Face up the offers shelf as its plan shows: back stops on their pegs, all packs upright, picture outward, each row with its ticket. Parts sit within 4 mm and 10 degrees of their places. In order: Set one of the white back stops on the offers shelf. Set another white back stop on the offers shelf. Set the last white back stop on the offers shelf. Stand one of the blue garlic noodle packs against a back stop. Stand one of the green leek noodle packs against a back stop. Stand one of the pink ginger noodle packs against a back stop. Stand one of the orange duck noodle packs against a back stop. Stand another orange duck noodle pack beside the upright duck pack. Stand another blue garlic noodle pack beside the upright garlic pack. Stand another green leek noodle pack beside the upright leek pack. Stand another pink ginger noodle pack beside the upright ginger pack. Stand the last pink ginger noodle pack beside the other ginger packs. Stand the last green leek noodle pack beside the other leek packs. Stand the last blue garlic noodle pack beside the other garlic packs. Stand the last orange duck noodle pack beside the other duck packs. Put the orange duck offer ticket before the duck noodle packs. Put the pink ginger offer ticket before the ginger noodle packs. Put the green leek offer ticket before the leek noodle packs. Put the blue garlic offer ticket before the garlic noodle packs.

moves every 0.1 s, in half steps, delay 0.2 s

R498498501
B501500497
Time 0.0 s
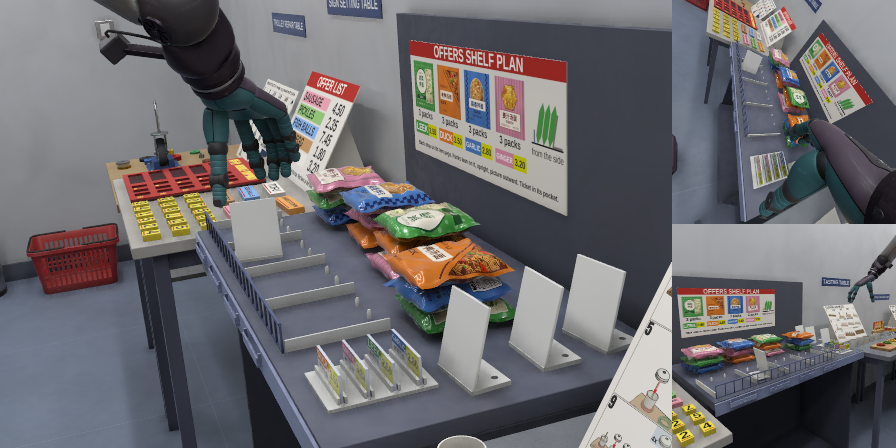C517 R470560481500600500535500594096t515488623i521606624m504606625r487607622l472604602e390466477

B504500490
B509500479
B513500468
B517500458
B521499450
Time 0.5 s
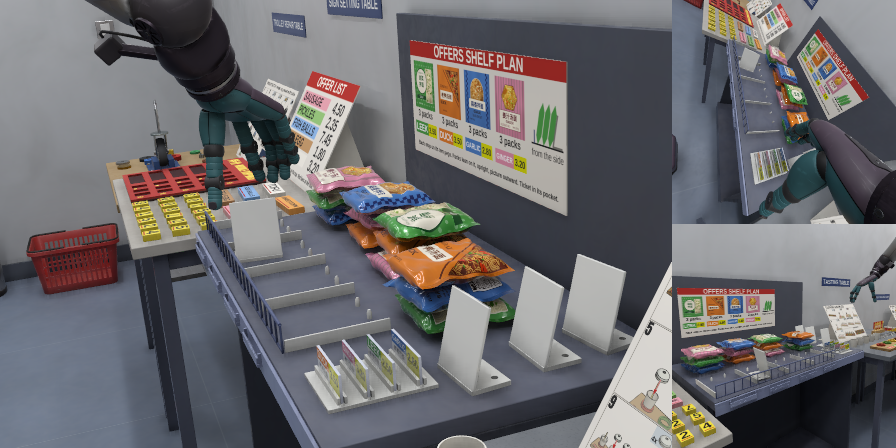C517 R469560476500600500540500592096t515488623i521606624m504606625r487607622l472604602e390466477

B524499442
R500500504 B527499435
B529499428
B531498424
B532498421
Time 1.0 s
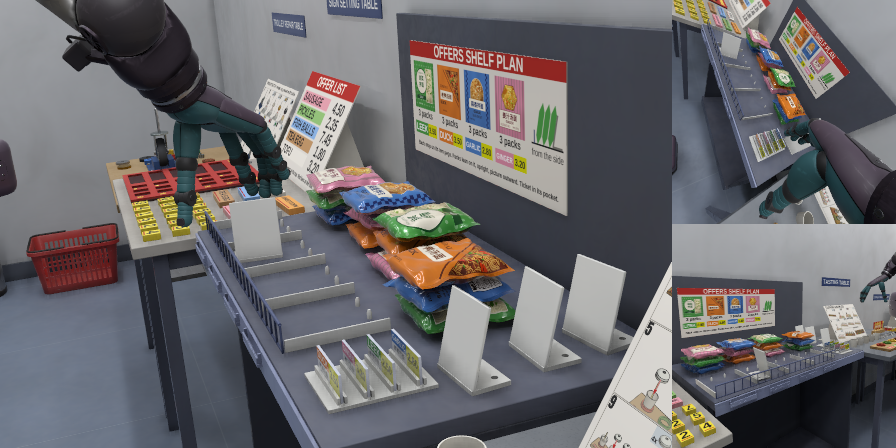C517 R464560459500600500560500580096t515488623i521606624m504606625r487607622l472604602e387466478

B532498420
B532498420
B532498421
B531499424
B529499429
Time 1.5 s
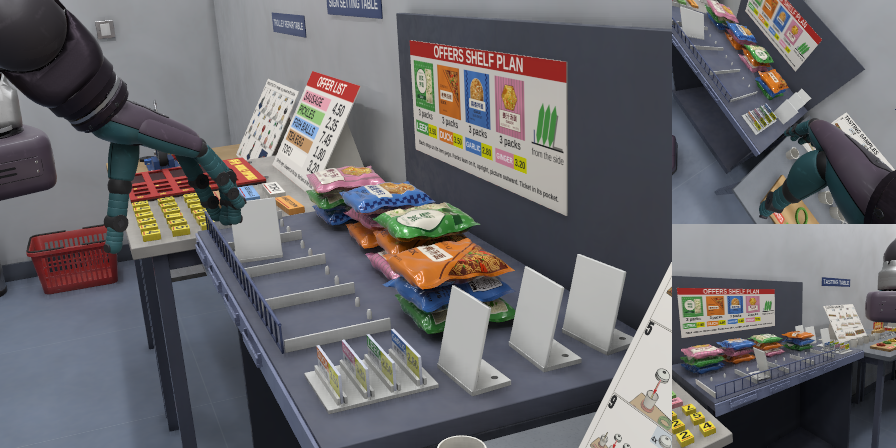C517 R453560439500600500581500559096t515488623i521606624m504606625r487607622l472604602e385466480

B527499434
B524499440
B521499448
B517499458
B513500467
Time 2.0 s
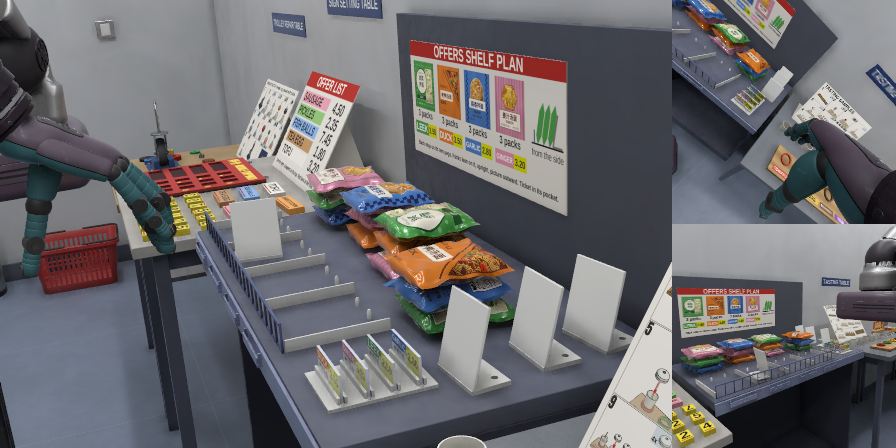C517 R439560426500600500592500538096t515488623i521606624m504606625r487607622l472604602e383466482

B509500477
B505500488
hold
hold
hold
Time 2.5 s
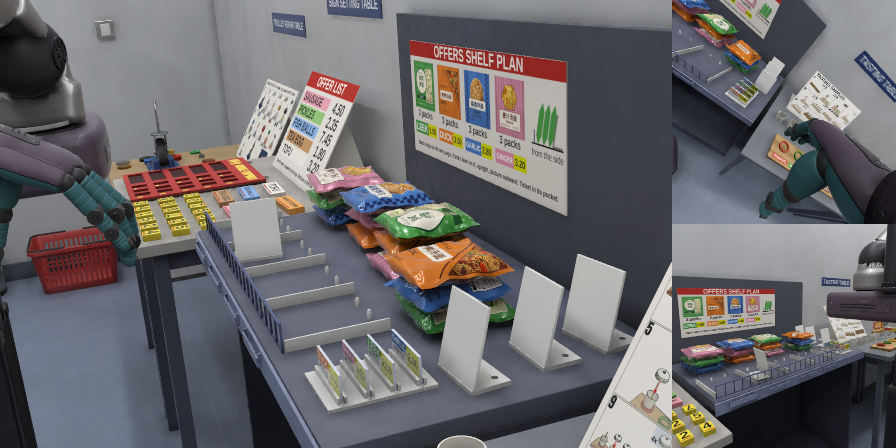C517 R435560423500600500595500531096t515488623i521606624m504606625r487607622l472604602e382466483

R527506521t500511501i500489501m500488500r500488500l500491504e528490507
R556514540499500503500e556482516
R595524562498500505500t500513501i500487500m500488500r500489500l500493504e592474528
R617530576497500508500t500512500i500489500m500488500r500489500l501493503e598476532
R632534585497500508500t500512500i500488500m500488500r500488500l501482503e590482529
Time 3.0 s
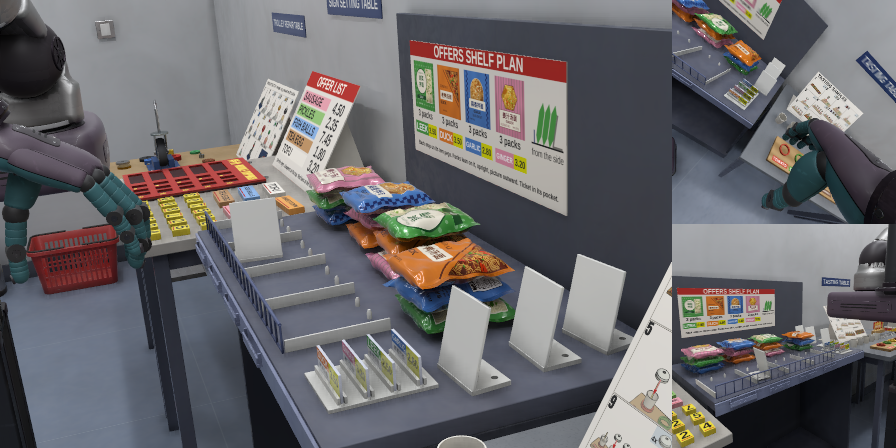C517 R442562428499600500595501531080t515499624i521594625m504594625r488595622l472596606e390463485

R634538590497500508500t500512500i500488500m500488500r500488500l500482502e580490525
R635538592496500506500t500511500i500488500m500488500r500488500l500487500
R637536596496500506500t500510500i500488500m500488500r500488500
R638536595496500506500t500509500i500495500m500490500r500489500l500495500e572510517
R638536593496500506500t500508500i500495500m500495500r500495500e579518519
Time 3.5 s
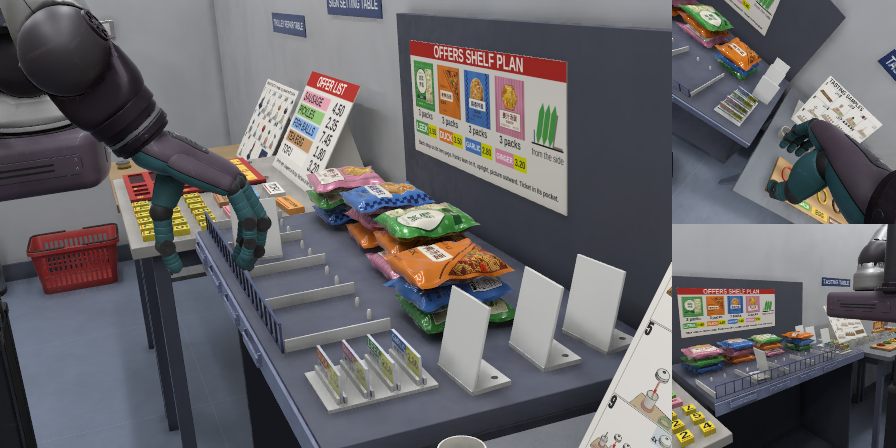C517 R470570446493600498595507531043t515517625i521575625m504575625r488576622l473576609e408461490

R637536591496500506500t500503500i500497500m500497500r500497500
R637534591498500505500t500499500i500499500m500499500
R637534591498500505500t500505498i500496499m500497499
R639534590496500506500t500501500i500499500m500499500
R639536590496500506500t500506499i500497499m500499499
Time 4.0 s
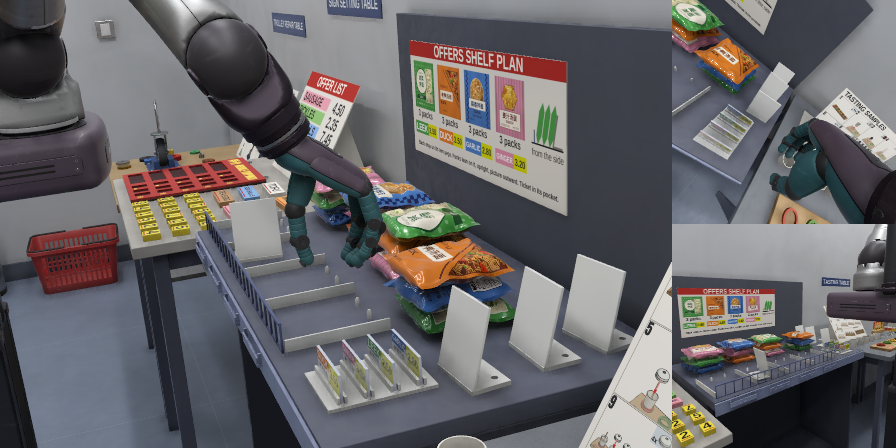C517 R499578465488599496594513531032t515523624i521570625m504569625r488570622l472572609e427466495

R638536593496500506500t501509498i500496499m500498499
R636538594496500506500t500499500i500501500m500501500
R634538595496500506500
R636540594496500506500
R632540591496500506500
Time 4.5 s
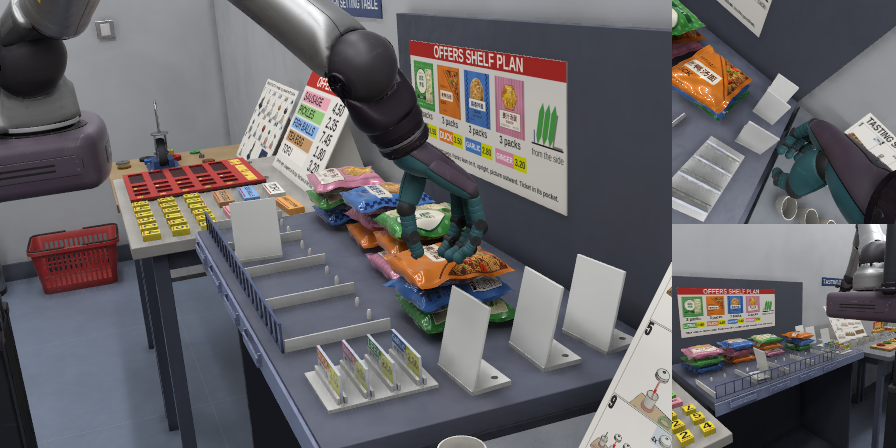C517 R529586484482598494593519531026t515527623i521568625m504569625r488570622l472572609e449478506

R625540585498500505500
R614538580497500503500
R595534568497500503500
R578530554
R555524538498500501500
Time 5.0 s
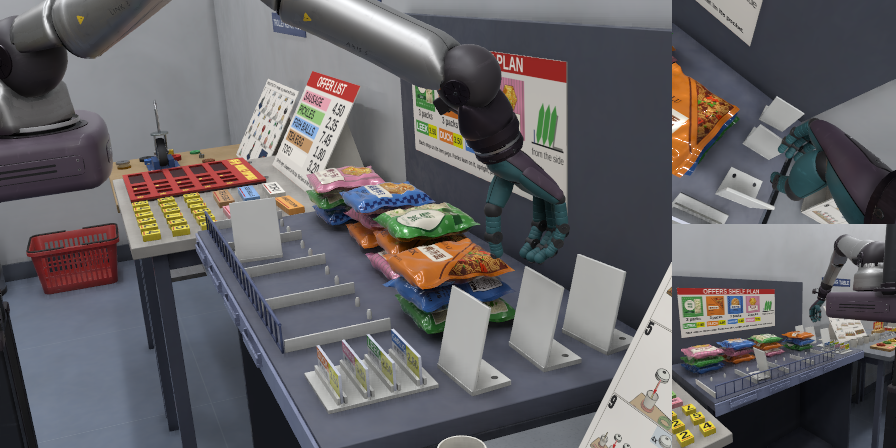C517 R555595501478597493592524530030t515524624i521569625m504569625r488570622l472572609e466500520

R536518525
R517510514500500500500
R505504506
hold
hold
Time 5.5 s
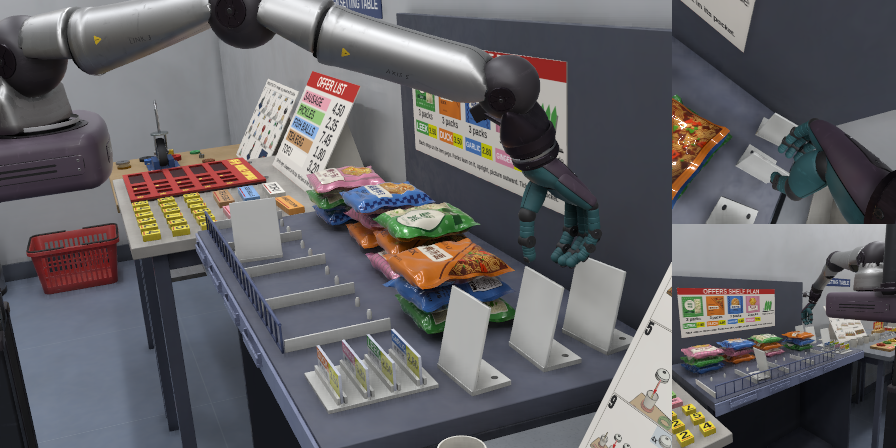C517 R563599506477597492592525530030t515524624i521569625m504569625r488570622l472572609e470514523

hold
hold
hold
R494496501
hold
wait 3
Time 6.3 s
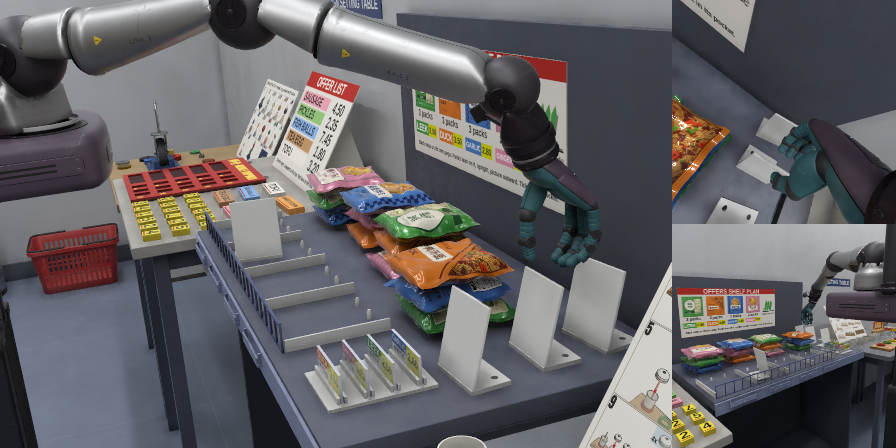C517 R563599506477597492592525530030t515524624i521569625m504569625r488570622l472572609e470513523

R489520501500498500500
R482542499502496499500
R477558497
R480558496501498497500
R483548497
R488536499
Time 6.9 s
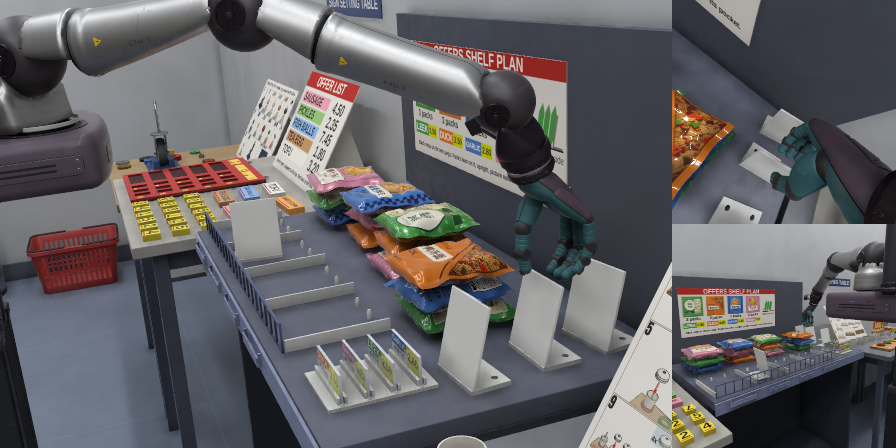C517 R561605506477597493592524532030t515524624i521569625m504569625r488570622l472572609e470515522

hold
R496508502
hold
hold
hold
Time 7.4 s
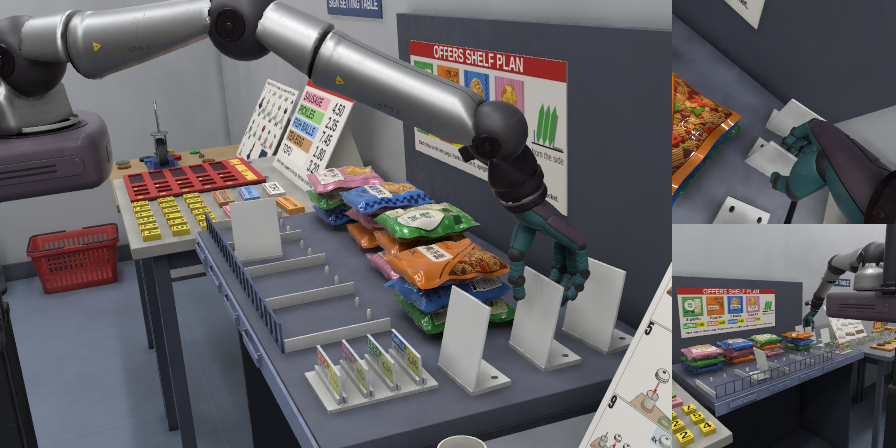C517 R559612506478597493592524532030t515524624i521569625m504569625r488570622l472572609e470517521

Rt500504500i500496500m500496500r500495500l500495500
hold
Rm500496500r500494500l500495500
Rt500503500i500496500m500496500r500494500l500495500
Rt500503500i500496500m500496500r500494500l500495500
Ri500496500m500496500r500494500l500495500
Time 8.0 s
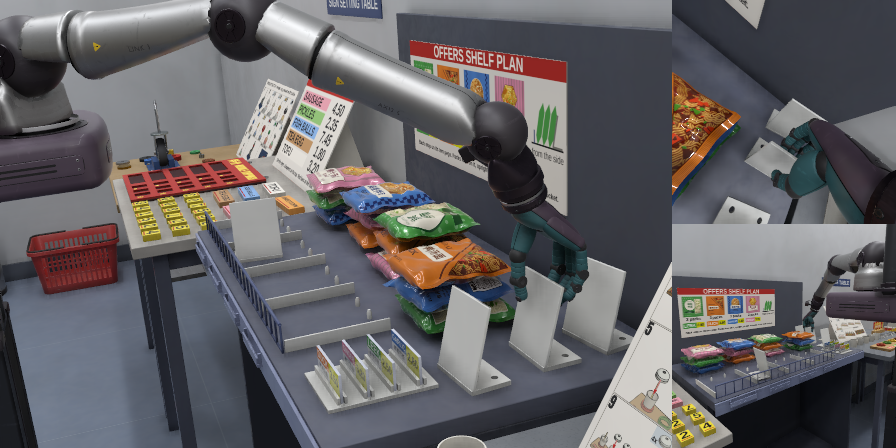C517 R559612506478597492592523532022t515528624i521565625m504565625r488564622l472567609e470517521

Rt500503500i500496500m500495500r500494500l500495500
Rt500503500i500496500m500496500r500494500l500495500
Rt500503500i500496500m500495500r500494500l500495500
Rt500503500i500496500m500495500r500495499l500495500
Rt500504500i500496500m500495500l500495500
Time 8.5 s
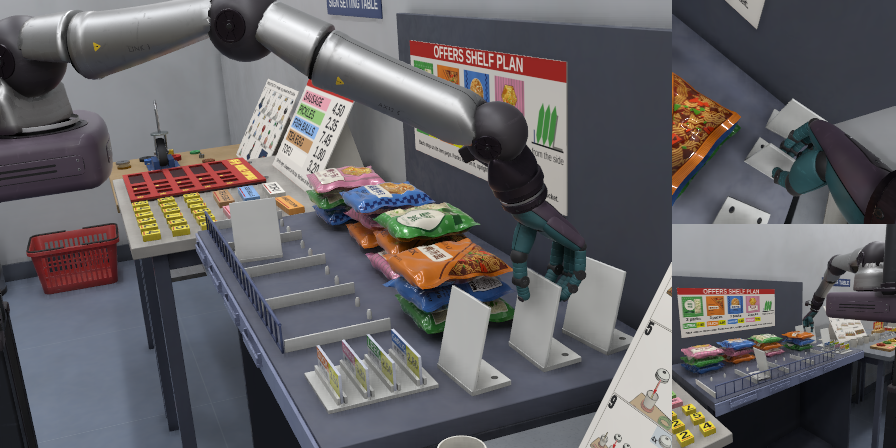C517 R559612506478597492592523532011t515532624i521559625m504558625r487555622l472559609e470517521

Ri500496500m500495500
Rt500504500i500495500m500496500r500499500
Rt500501500m500499500r500498500l501498500
Rt500506498i500498499m500499499r500498500l501497500
Rt501513495i499495497m500498498
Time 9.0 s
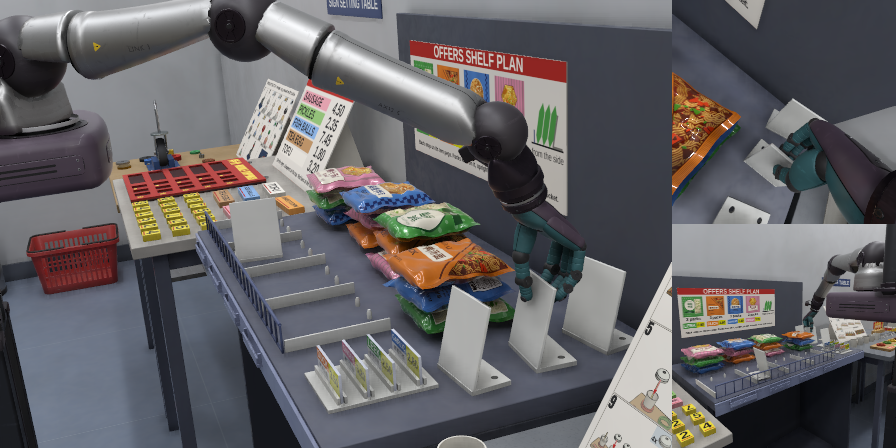C517 R559612506478597492592523532002t515536624i521554626m504552626r487551621l472553609e470517521

R496494500t502518493i499493496m500496497
R496478502t501515495r501498499
R497454503i500490496m501495498
R493424508
R488400512t500514495
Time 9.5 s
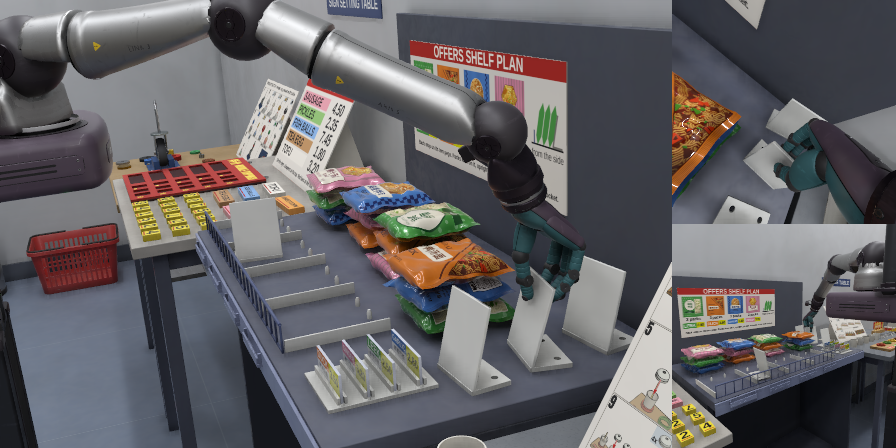C517 R559610506478597493592523532000t516538623i520555625m504552625r488550621l473550609e470514521

R478386523m500496498
R468384535e478386530
R454394552
R440408565
R429426579
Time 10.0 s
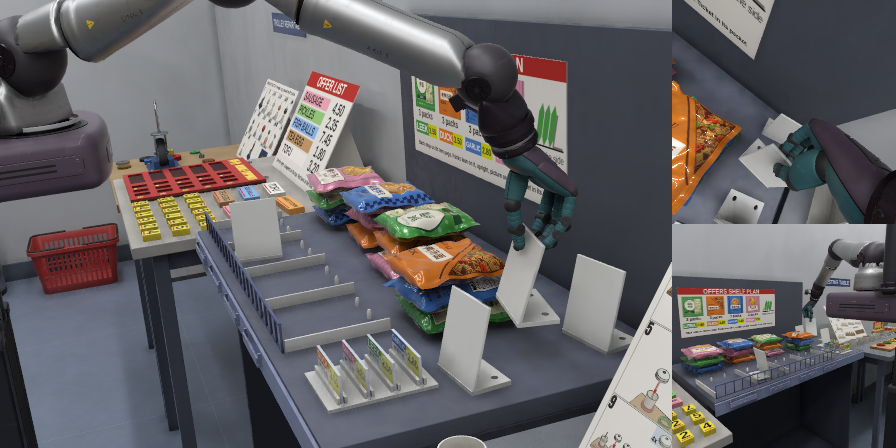C517 R556590510478597492592523532000t516538624i522554625m504552625r488549621l473550609e465492525

R421442587
R417460593
R414474595
R412488596
R410496597
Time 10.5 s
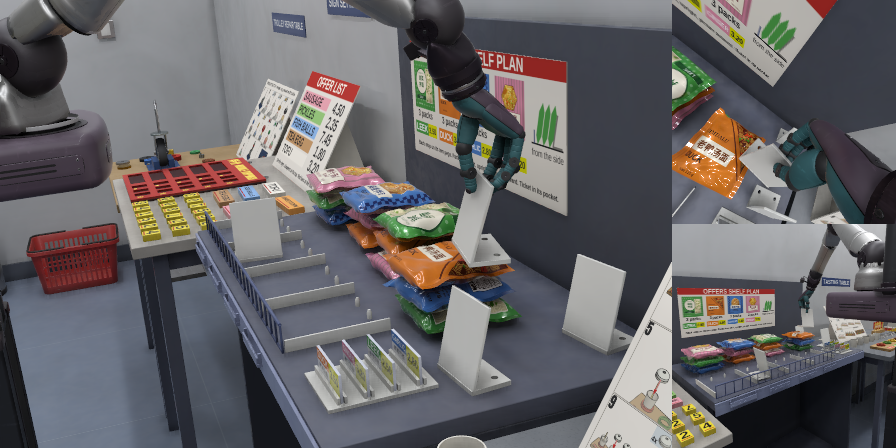C517 R541577527478597492592523532000t516538624i522554625m504552625r488549621l473550609e454469535

R410504597499500503500
R412512596
R412518596
R411524594
R411528594
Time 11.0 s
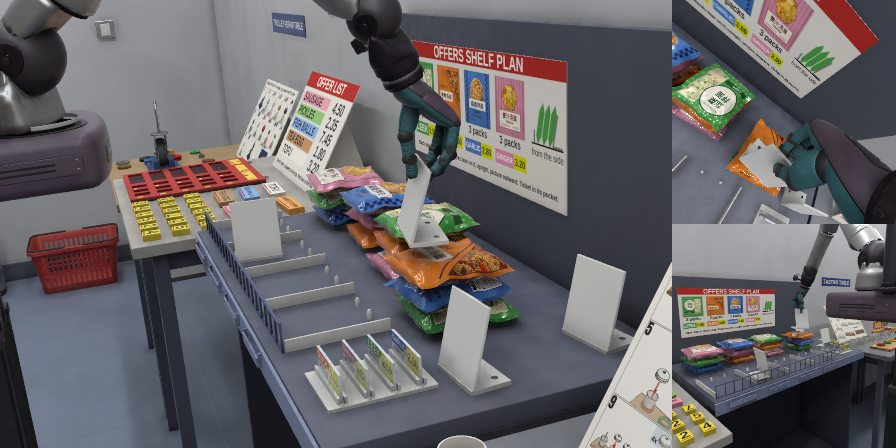C517 R523577547478597492592524532000t516538624i522554625m504552625r488549621l473550609e445459545

R413534593501502502500
R415538592
R416542590
R417546587
R420552585
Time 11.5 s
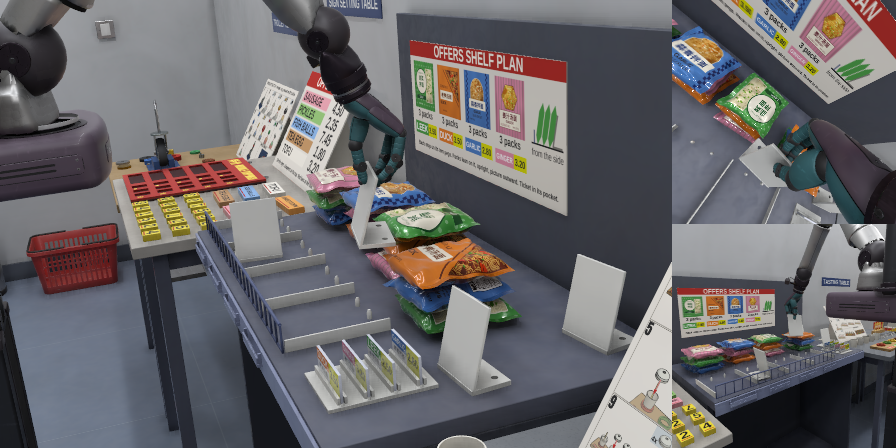C517 R505584567477597492592524531000t516538624i522554625m504552625r488549621l473550609e441455555

R423556582
R426560578
R435560570
R447558557
R463548539
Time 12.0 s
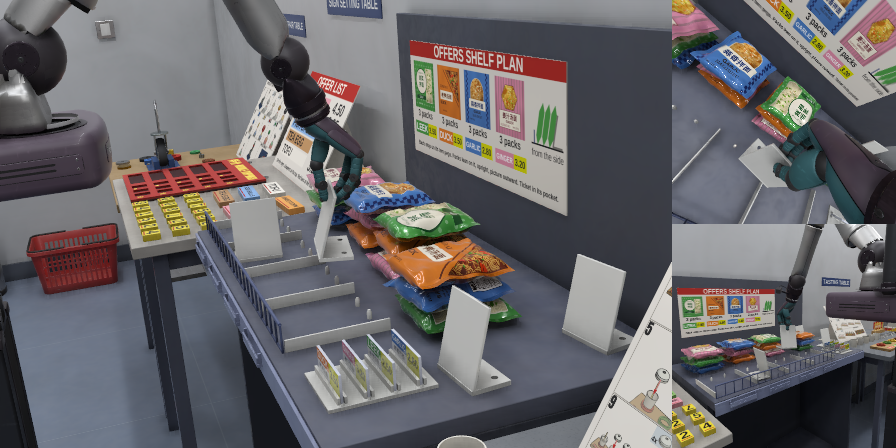C517 R489596585476597492592525531000t516538624i522554625m504552625r488549621l473550609e443459567

R477538522
R488522508
hold
R497502499
hold
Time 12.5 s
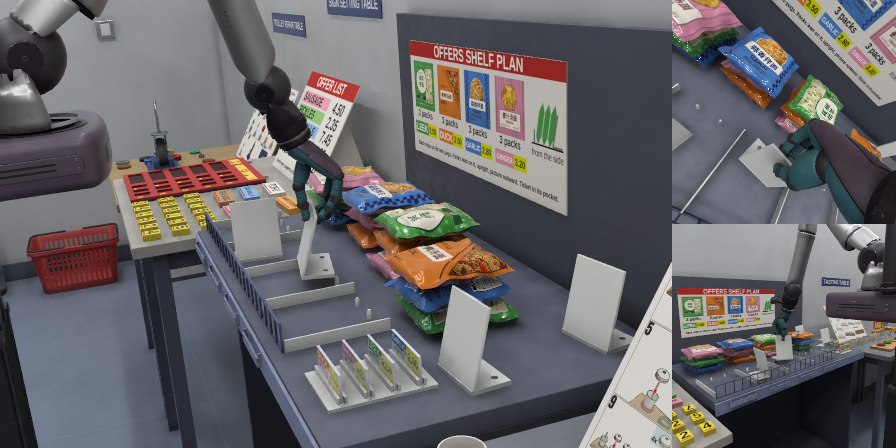C517 R482605592476597492592525531000t516538624i522554625m504552625r488549621l473550609e447464571

hold
Rt499515495m500497499
hold
R499498498
R501498497
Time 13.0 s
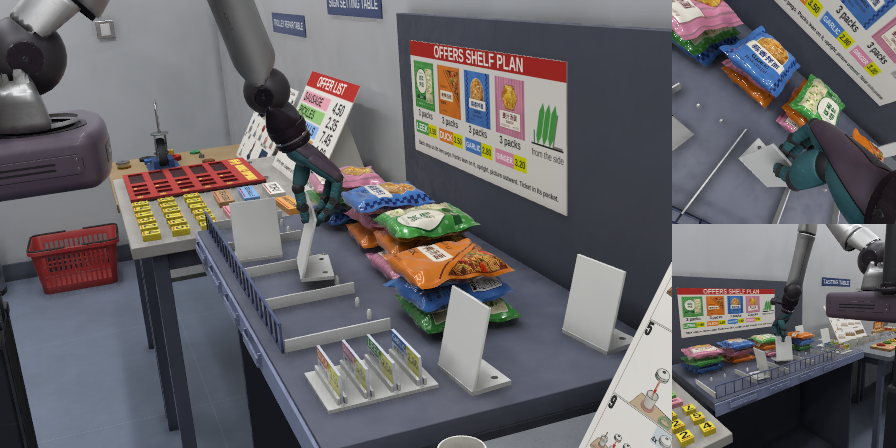C517 R482605592476597492592525531000t516538624i522554625m504552625r488550621l473550609e447464571

R503498497
hold
hold
hold
R504500498495488498500
R508504498491474495500
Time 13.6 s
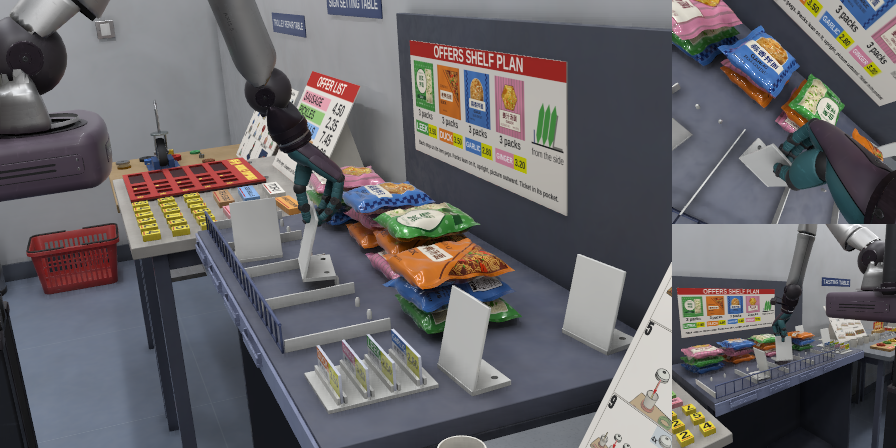C517 R483605592476597492592525531000t516538624i522554625m504552625r488550621l473550609e447464571

R510508498490470493500
R508510498491474495500
R505514497495482498500
R502518499
R499520498
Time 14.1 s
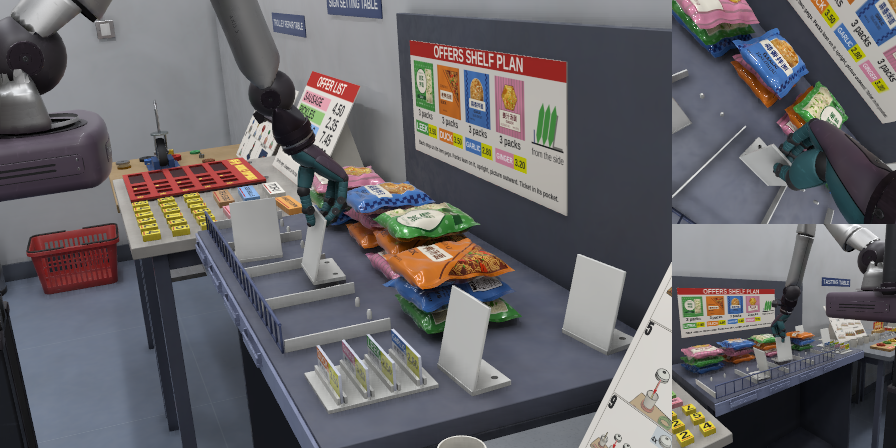C517 R485607592481597483586524545000t516538624i522554625m504552625r488550621l473550609e448466572

R498520496
R498514496
hold
hold
hold
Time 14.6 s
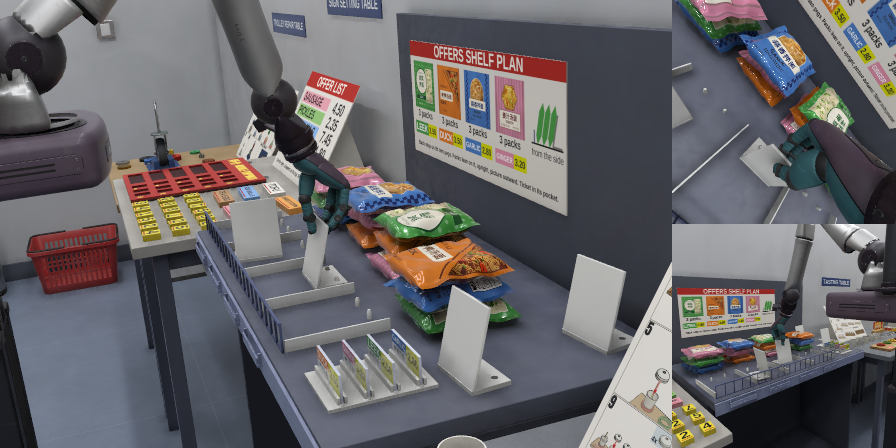C517 R485610592482597482585525546000t516538624i522554625m504551625r488549621l473550609e451469572

hold
R501502493t499508497i499496498m500499499
R502496495t499500500i500501500m500500501r500501500
R505482497t500498500i500502500m500502500r500502500l500502500
R509462500t500496500i501504500m500505500r500504500l500505500
R510444507t500490500i500511500m500513500r500511500l500514500
R509434509t499486500i500513500m500516500r500516501l500518500
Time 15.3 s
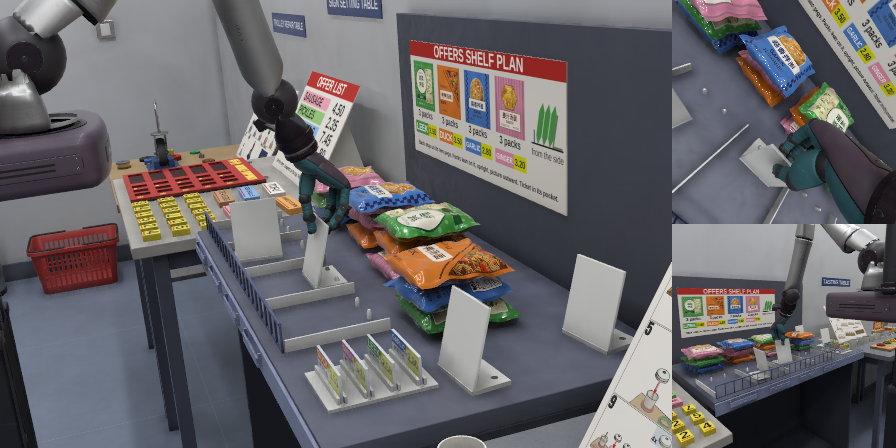C517 R485609592481597482585525546004t516535624i521555625m504553625r488550621l473551609e449467572

R509442509t499491500r500512500
R506454508t499497500r500510500l500509500
R503474503
hold
R501494497
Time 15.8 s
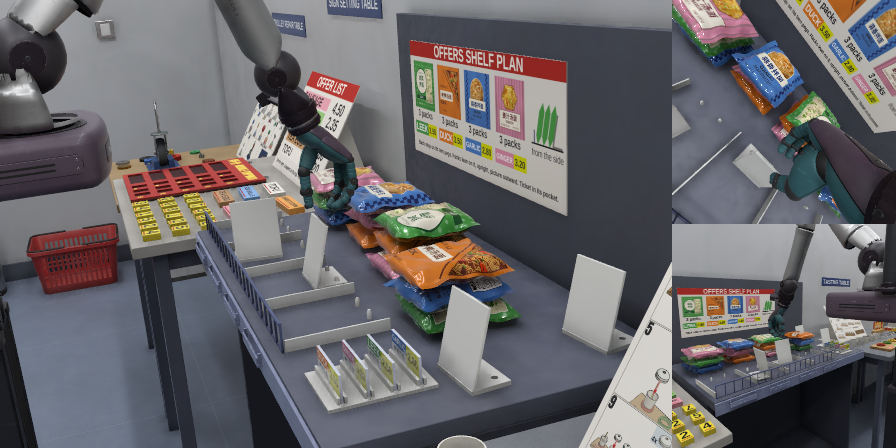C517 R487598594482597483585525546030t515524624i522569625m504569625r488567621l473571609e441460574

hold
R499498498
hold
R488498508502492499500
R469496528502474499500
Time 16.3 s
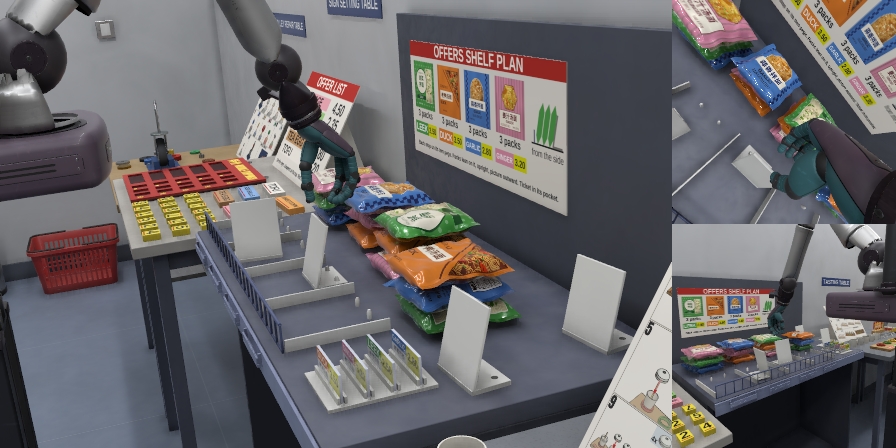C517 R488597594482597482585525546030t515524624i522569625m504569625r488569621l473572609e440460574

R447494548503456501500
R429494566503440501500
R420494574503430501500
R415494579503426503500
R415494579502424504500
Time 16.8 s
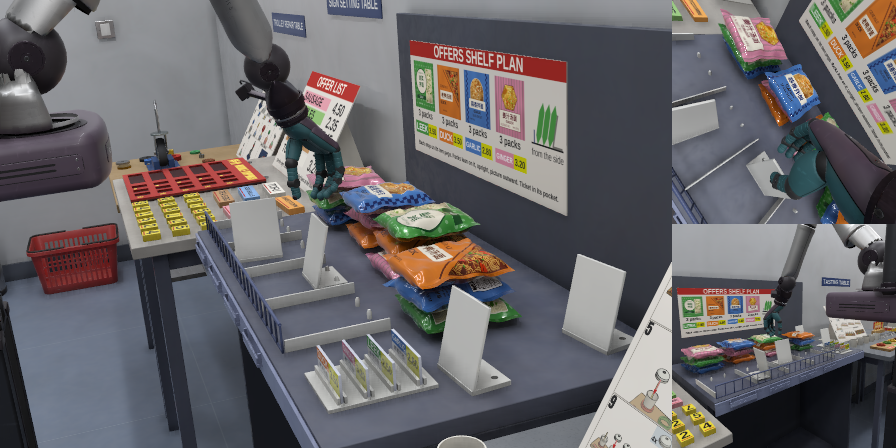C517 R477596604488597479567524571030t515524624i522569625m504569625r488569621l473572609e441458570

R414496581502424504500
R416498581502426504500
R417500578503428505500
R424502570503434505500e518522516
R434504561502442504500
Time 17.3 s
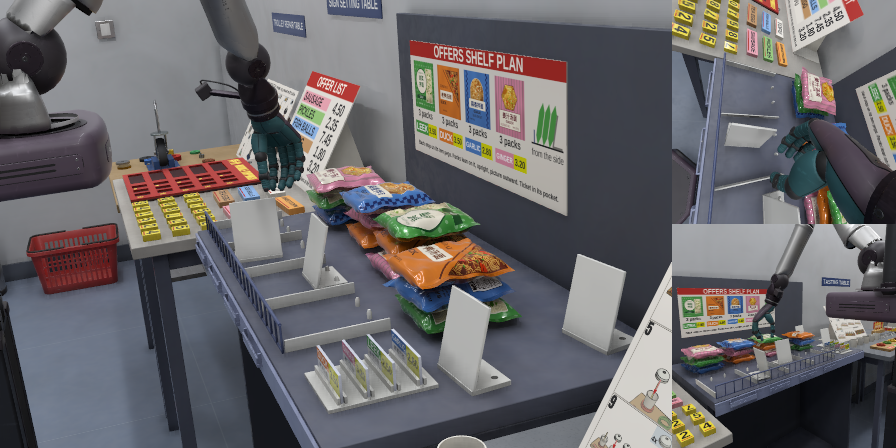C517 R460595622498597475519525595030t515524624i522569625m504569625r488569621l473572609e443460570

R447508548502454504500
R460512534501468502500
R476512520501480502500
hold
hold
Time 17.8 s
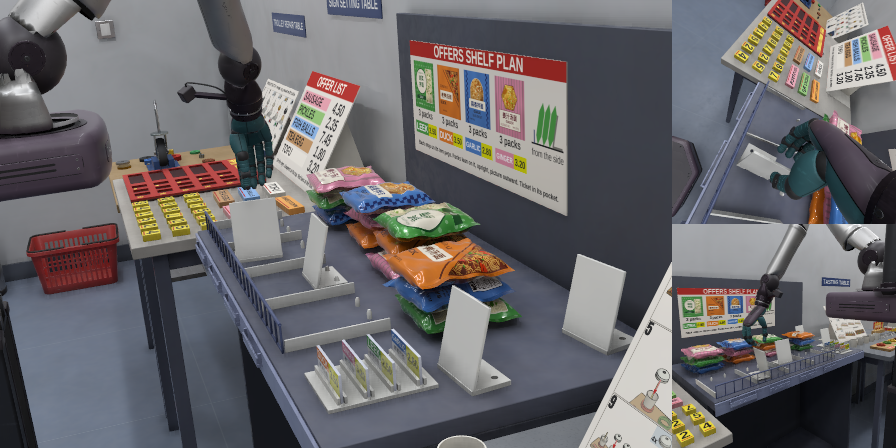C517 R450598632504597476487525596030t515524624i522569625m504569625r488569621l473572609e446464574

hold
hold
R498522490502496499500
R494546483502494499500
R494564478502494499500
R497564479502496499500
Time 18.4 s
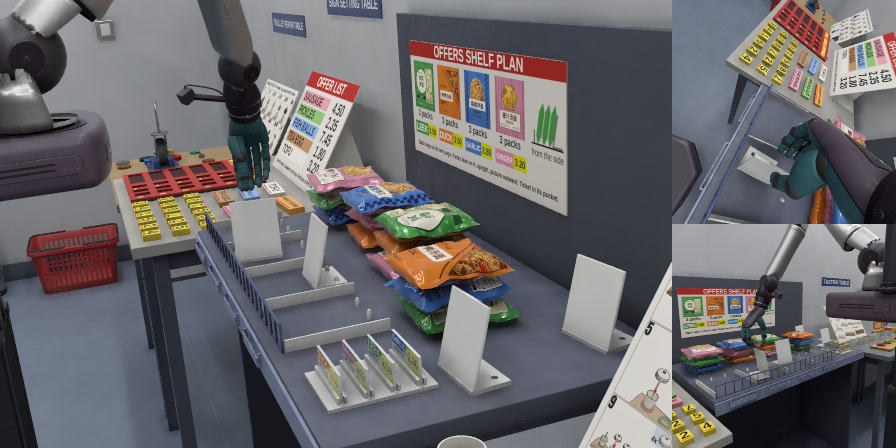C517 R449600632505597476485524596030t515524624i522569625m504569625r488569621l473572609e449467575

R500552485
R500538487
R500522491
hold
hold
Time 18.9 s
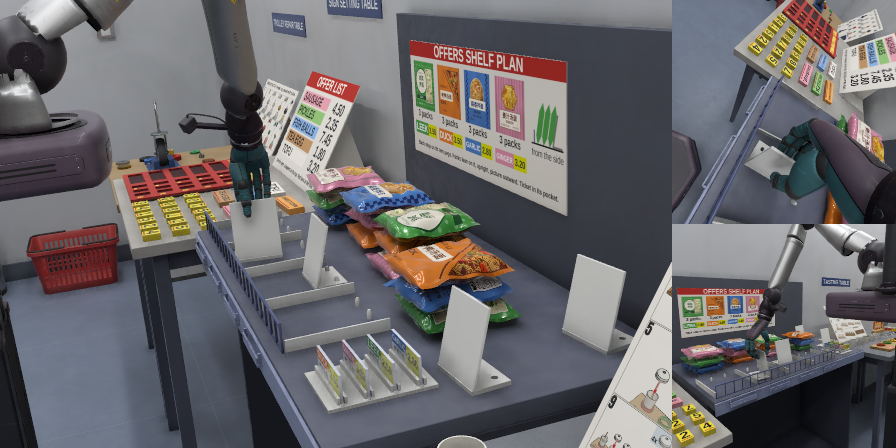C517 R449611629505597477482523596030t515524624i522569625m504569625r488569621l473572609e455476575

hold
hold
Rt500506500i499497501m500495500r499496500l500495500
hold
Rt500506500i500496500m500495500r500496500l500495500
Rt500505500i500494500m500495500r500496500l500495500
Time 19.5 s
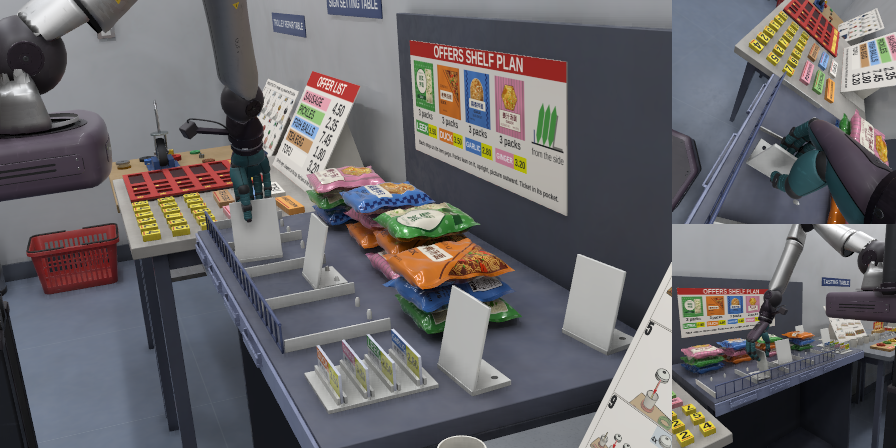C517 R449612629505597477483523596023t515528625i521567626m504566625r487567621l473568609e455476575

Rt500504500i500494500m500495500r500496500l500495500
Rt500504500i500495500m500495500r500496500l500495500
Rt500505500i500494500m500495500r500496500l500495500
Rt500505500i500494500m500495500r500496500l500495500
Rt500505500i500494500m500495500r500496500l500495500
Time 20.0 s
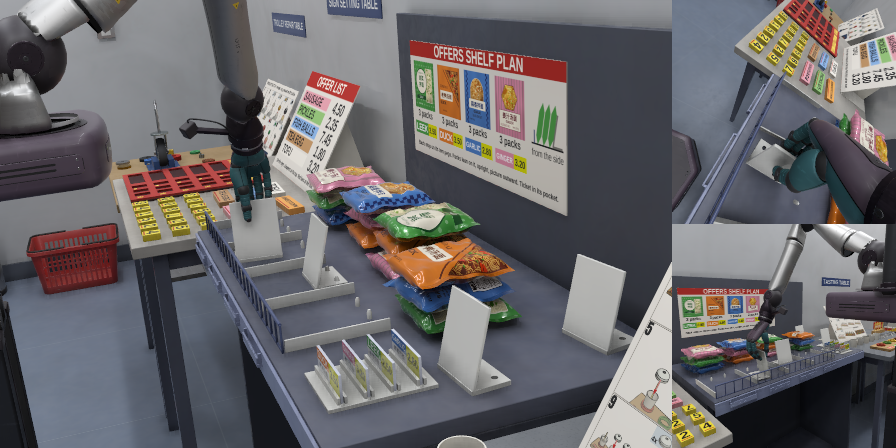C517 R449612629505597477483523596009t515535625i521559626m504559625r487561621l473561609e455476575

Rt500505500i500493500m500495500r500496500l500495500
Rt500501499i500498499m500499499r500493500l500494500
Rt500508497i500495498m500499499r500492500l500495500
Rt501515494i499493497m500498498
Rt502519493i499490496m500496498r501498499
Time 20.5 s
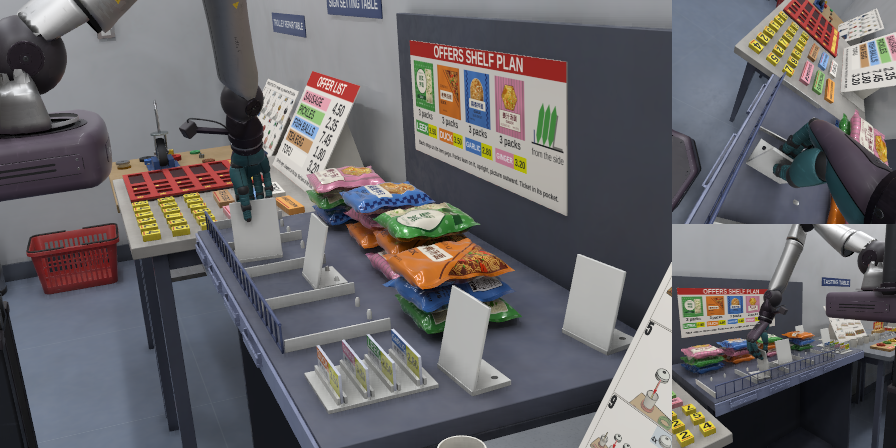C517 R449612629505597477483523596002t515537625i521554626m504555625r487553622l472553610e455476575

R499488498r501498499
R500472500500502500500t501517494i499488496
R501456513500514500500r500498499
R506450532500532500500i499488495
R508454551500550500500
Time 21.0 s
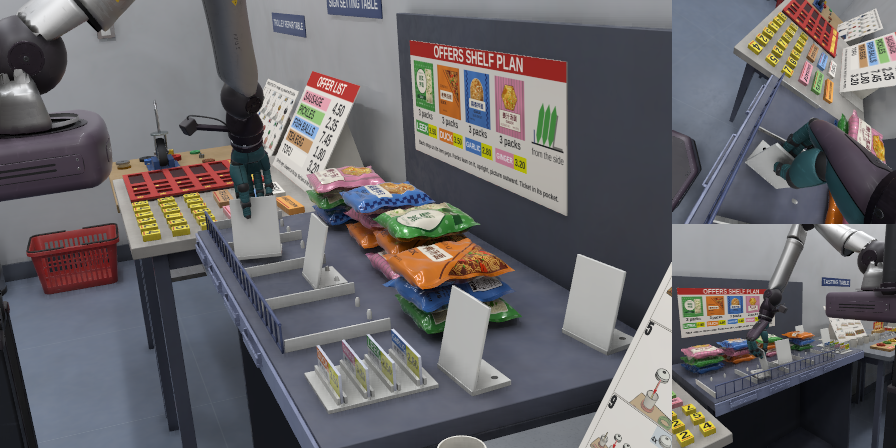C517 R450609629505597477485523596000t516540624i521555626m504554625r488552622l472551609e453473575

R513464567500564500500
R516474572500570500500
R516480574502574499500
R516486572502574499500
R516488572502574499500
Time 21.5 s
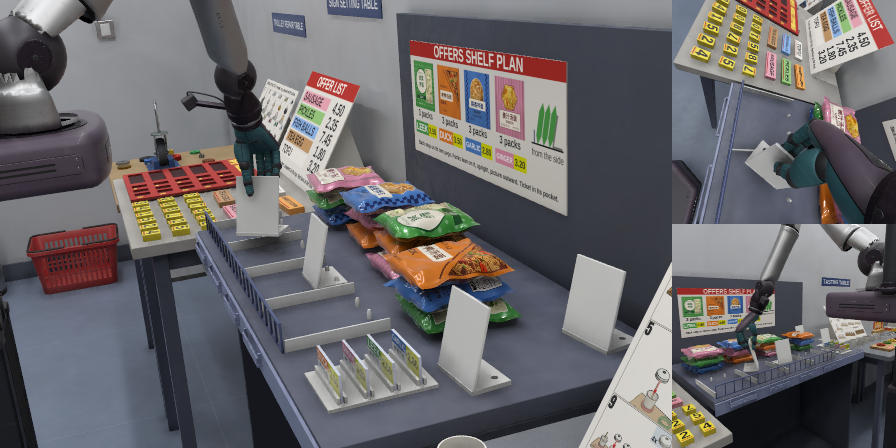C517 R452602642494597477527524593000t516540624i521555626m504554625r487552622l472551609e437466591

R516490574500574500500
R515494575500574500500
R515496575499572498500
R514500573501570497500
R514504568501564497500
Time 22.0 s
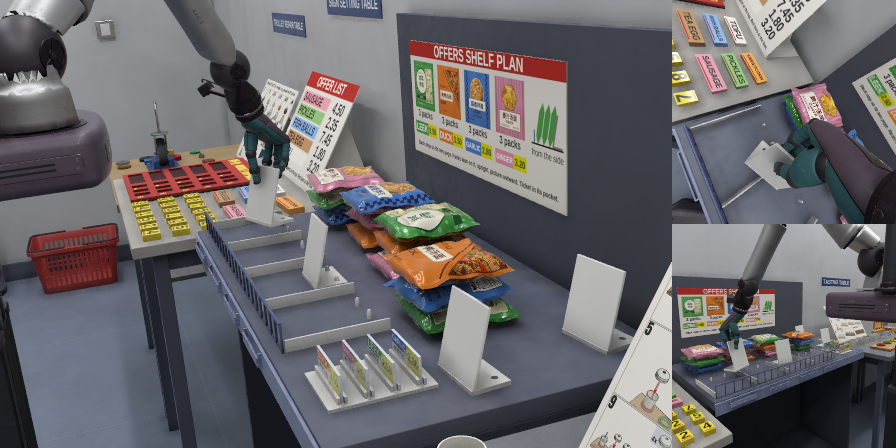C517 R455601658482597484571525566000t516540624i521555626m504554625r487552622l472551609e410471614

R512508559501556497500
R509512544499544498500
R506516528499530498500
R503514516499518498500
Rt500516494
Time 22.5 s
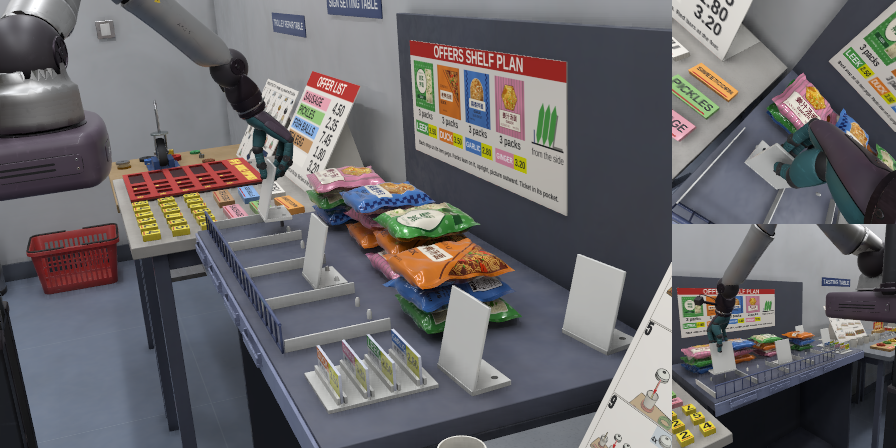C517 R457603671478597492591524534000t516540624i521555626m504554625r487552622l472551609e389487627

R500502500502504499500
hold
hold
R498498496
R498500496500498500500
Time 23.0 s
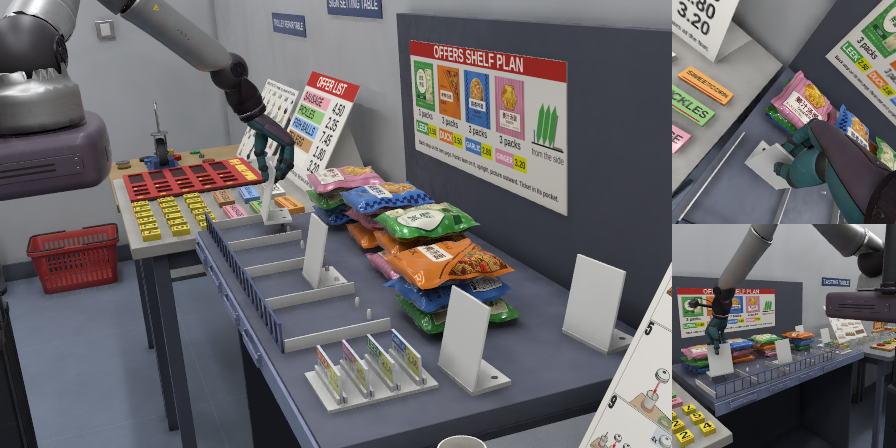C517 R458605672478597493592523530000t516540624i521555626m504554625r487552622l472551609e388489629

R499506498501490502500
R501512497501480502500
R502516499501478502500
R502518499503482501500
R499520498
R499520498
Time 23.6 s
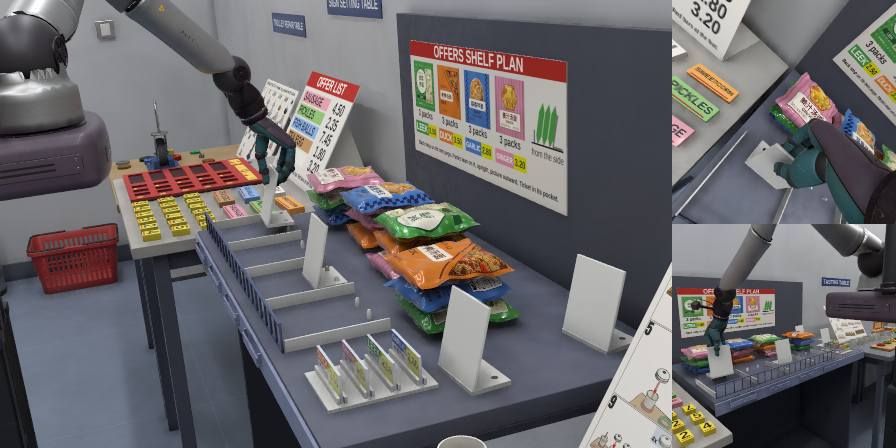C517 R458607672478597491589524539000t516540624i521555626m504554625r487552622l472551609e394488628

R498520496e503518507
R499516498e502518508
R498510496e501514506
Re502508504
hold
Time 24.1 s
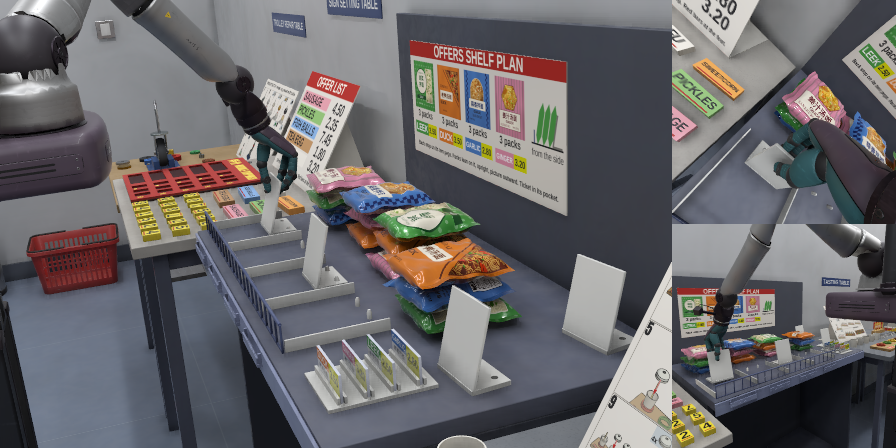C517 R458611672478597491587524542000t516540624i521555626m504554625r487552622l472551609e396490628

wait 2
R499496498t499508497i500494498m500499499r500499499
R501492497t500501500i500500501m500499500r500499500
R504476500t500498500i500502500m500502500r500502500l500502500
R509460500t500496500i500505500m500504500r500504500l500505500
R512442503t500490499i500511499m500512500r500511500l500514500
